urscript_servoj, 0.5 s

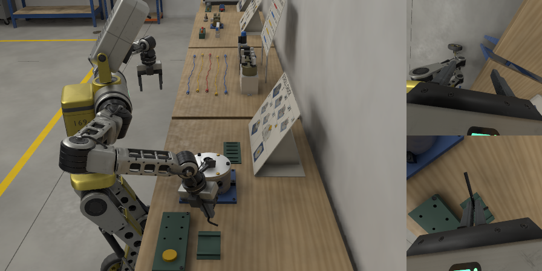R joints 65 117 -78 118 100 -57 -54, 291 -496 85, 32 7 -94, 76 -61 21, 5. L joints 125 102 -101 139 -77 110 -53, 234 358 165, 0 0 -100, 100 -7 0, 80. Torso joints 404. Base. Camera 51 -1472 912, 20 85 -48, 97 -24 -2
servoj([1.1290, 2.0467, -1.3561, 2.0548, 1.7445, -0.9881, -0.9379]) # right
rq_move(243) # right
servoj([2.1782, 1.7829, -1.7635, 2.4332, -1.3372, 1.9241, -0.9320]) # left
rq_move(69) # left
set_torso([0.404])
set_base([0.000, 0.000, 0.0000])

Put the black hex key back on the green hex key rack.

servoj([1.1340, 2.2103, -1.6085, 2.1063, 1.4698, -0.5972, -1.3127]) # right
rq_move(254) # right
